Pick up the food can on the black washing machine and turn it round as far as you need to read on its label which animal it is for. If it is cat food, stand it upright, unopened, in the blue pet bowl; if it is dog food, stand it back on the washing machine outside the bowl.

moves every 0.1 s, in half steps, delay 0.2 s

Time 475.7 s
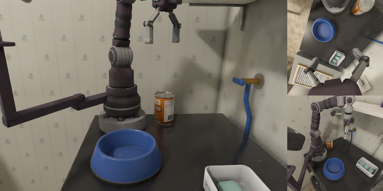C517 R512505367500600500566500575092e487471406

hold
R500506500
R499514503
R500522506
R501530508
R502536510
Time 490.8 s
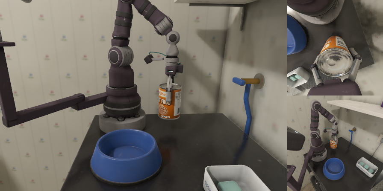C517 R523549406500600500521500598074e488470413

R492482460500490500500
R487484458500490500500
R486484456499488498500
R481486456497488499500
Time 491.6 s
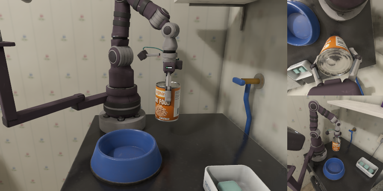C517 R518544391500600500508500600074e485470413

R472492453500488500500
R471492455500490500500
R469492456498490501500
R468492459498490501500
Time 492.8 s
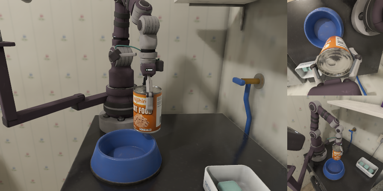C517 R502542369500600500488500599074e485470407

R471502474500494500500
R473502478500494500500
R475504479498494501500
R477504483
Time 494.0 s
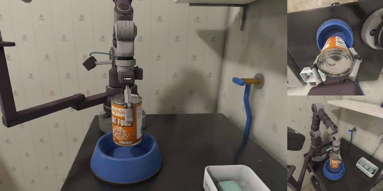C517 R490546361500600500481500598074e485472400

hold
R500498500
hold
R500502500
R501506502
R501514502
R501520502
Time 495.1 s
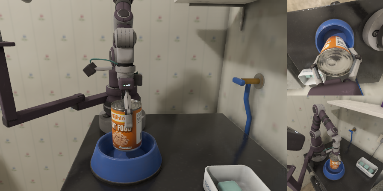C517 R490550361500600500481500598074e486473397

R501528502
R501524502
R498520501
R497516499
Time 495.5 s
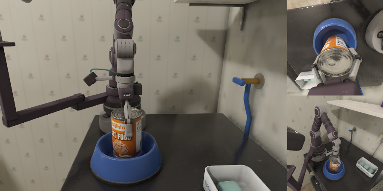C517 R490556361500600500481500598074e487474394

R497512499
R500508500
R500504500
hold
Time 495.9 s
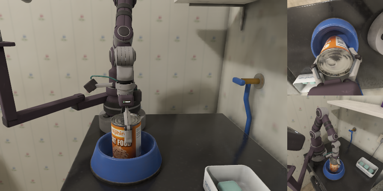C517 R490559361500600500481500598074e488476392

hold
R500502500
R498502501500500500518
hold
R498500501
R501500502
hold
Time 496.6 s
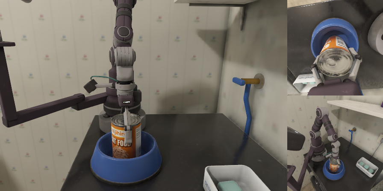C517 R490559361500600500481500598076e488476392

hold
R500498500
R500492500
R502484499
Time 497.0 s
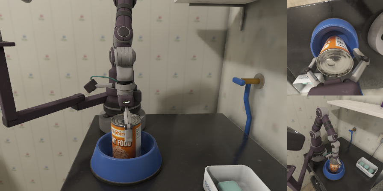C517 R490559361500600500481500598092e488476392

R502472499
R501464497
R500456500
R500450500
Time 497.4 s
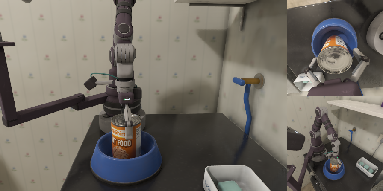C517 R490556361500600500481500598092e487474395

R500446500
R500442500
R500442500
R500442500
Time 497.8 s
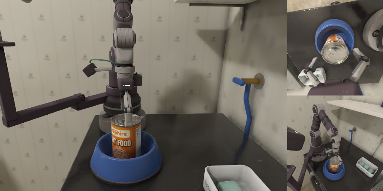C517 R490547361500600500481500598092e485472401

R503444501
R503446501
R502452499
R499458498
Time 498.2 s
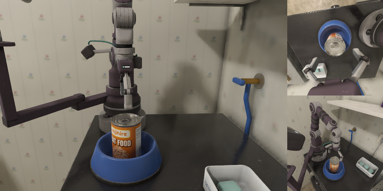C517 R490538361500600500481500598092e484471404

R497466499
R498474501
R501484502
hold
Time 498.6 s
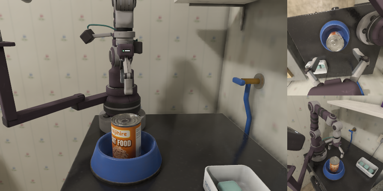C517 R490529361500600500481500598092e483470407

R500498500
hold
hold
hold
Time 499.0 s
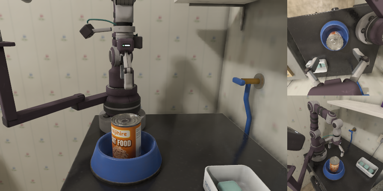C517 R490528361500600500481500598092e483470407

hold
hold
hold
hold
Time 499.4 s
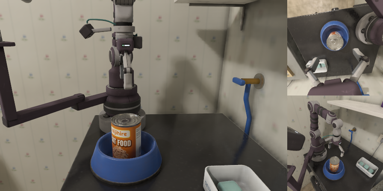C517 R490528361500600500481500598092e483470407

hold
hold
hold
hold
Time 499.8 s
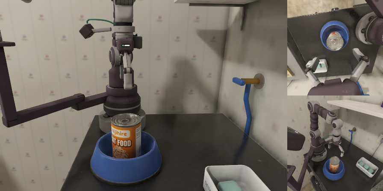C517 R490528361500600500481500598092e483470407

done
